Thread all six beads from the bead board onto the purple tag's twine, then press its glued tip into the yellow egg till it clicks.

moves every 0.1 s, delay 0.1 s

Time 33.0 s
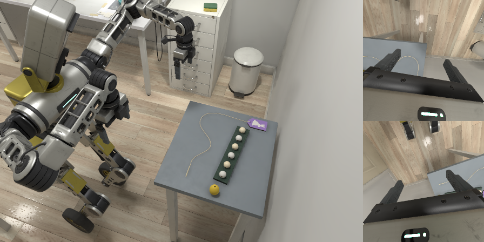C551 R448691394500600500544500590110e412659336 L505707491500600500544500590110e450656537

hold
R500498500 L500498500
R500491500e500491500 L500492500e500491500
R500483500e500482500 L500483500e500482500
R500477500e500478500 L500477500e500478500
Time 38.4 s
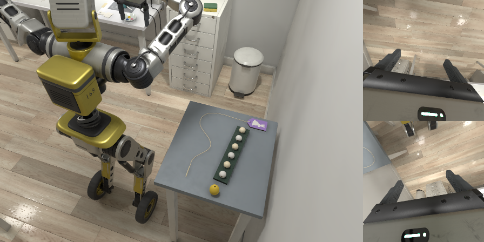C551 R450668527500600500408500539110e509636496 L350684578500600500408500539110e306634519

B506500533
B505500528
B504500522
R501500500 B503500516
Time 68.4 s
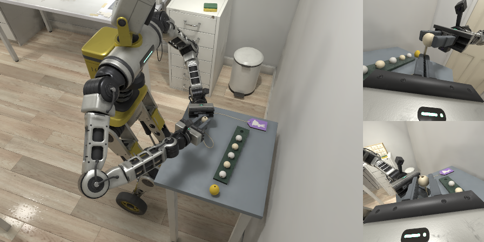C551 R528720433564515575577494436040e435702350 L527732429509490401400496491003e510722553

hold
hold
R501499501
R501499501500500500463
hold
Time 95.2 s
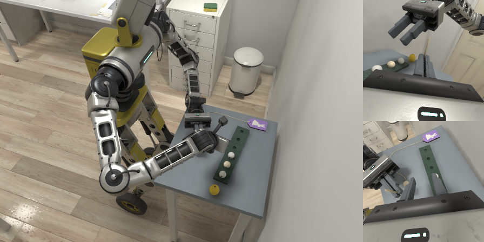C551 R547729409533582546585495448042e465689350 L522730412509490401400496492003e511729538

R522526502477497516500 L497500495
R517527503478497515500
R511529502480497513500
R506527501482498511500 L500500500
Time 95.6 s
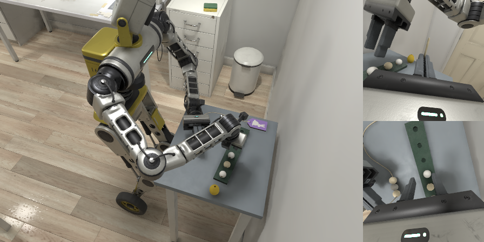C551 R555741410511598517588498453042e487687364 L521730411509490401400496492003e510730537

R503521499486498509500
R501513499490499506500
R500508499495499504500
R500505500498500502500
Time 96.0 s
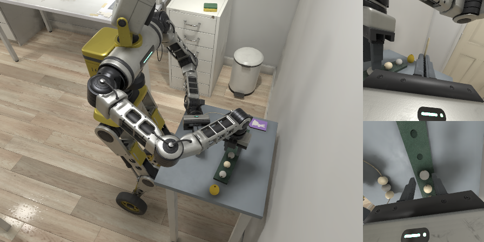C551 R556748410500600501589500455042e494686372 L521730411509490401400496492003e510730537

R499502501499500500500
hold
hold
hold
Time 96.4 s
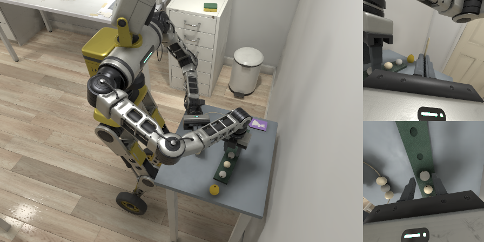C551 R555748410500600500589500455042e494686372 L521730411509490401400496492003e510730537

hold
hold
hold
hold
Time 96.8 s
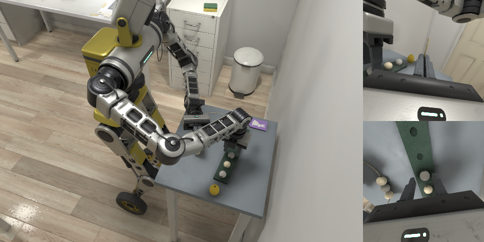C551 R555748410500600500589500455042e494687372 L521730411509490401400496492003e510730537

hold
R501504499
R502509499
R502512500
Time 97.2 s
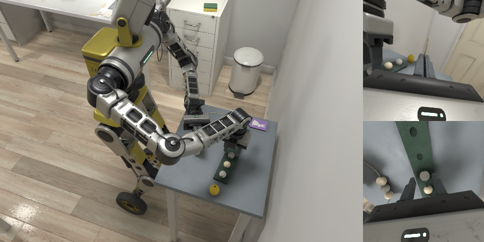C551 R556750410500600500589500455042e494687373 L521730411509490401400496492003e510730537

R501512500
R501510500
R501508501500500500460
R500504501500500500460
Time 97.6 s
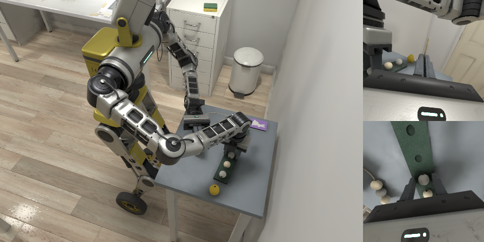C551 R556754410500600500589500455027e495689374 L521730411509490401400496492003e510730537

R500501500500500500473
hold
R500500500
R500496500501500499500
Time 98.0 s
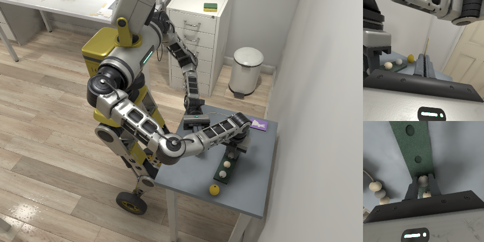C551 R556754410500600500589500455026e495689374 L521730411509490401400496492003e510730537

R499489501503500498500
R497479502509501494500
R494471503516502489500
R489466503522503486500
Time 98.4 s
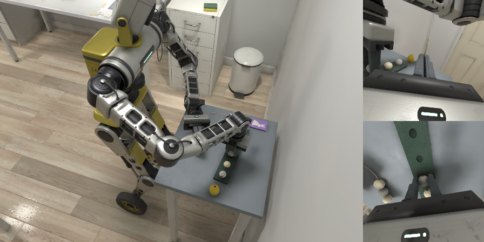C551 R555746411510599513589497454026e488688366 L521730411509490401400496492003e510730537

R485463503525503484500
R481463502525503483500
R478465502525503483500
R475466502526503483500
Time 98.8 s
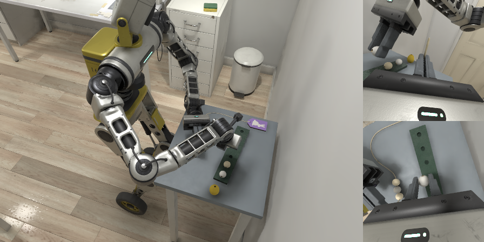C551 R548732412531585543586494449026e465690350 L521730411509490401400496492003e510730537

R472466502526503482500
R469468502526503482500
R467471502526503483500
R469476502523502485500
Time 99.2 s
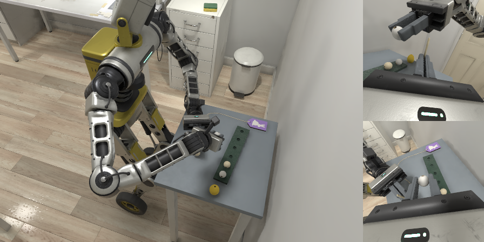C551 R533716413554547570581494441026e438689344 L521730411509490401400496492003e510730537

R473481503520502486500
R479489505517502488500e468502505
R486498507515502490500e479513509
R494503507511502492500
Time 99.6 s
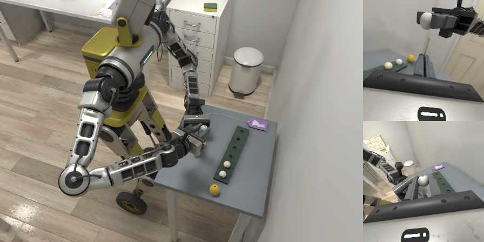C551 R523710415562517576578495437026e423690346 L521730411509490401400496492003e510729537

R499505504506502495500
R501503502503501498500
hold
hold
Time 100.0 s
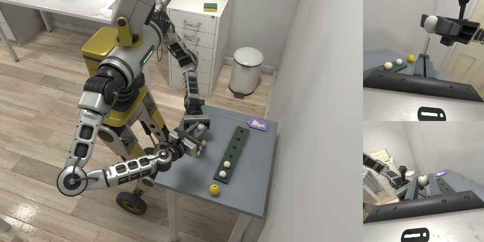C551 R523712416564509576576496436026e421696349 L521730411509490401400496492003e510729537

hold
R499501501500499498500
R499502501501499495500
R499503500502499494500
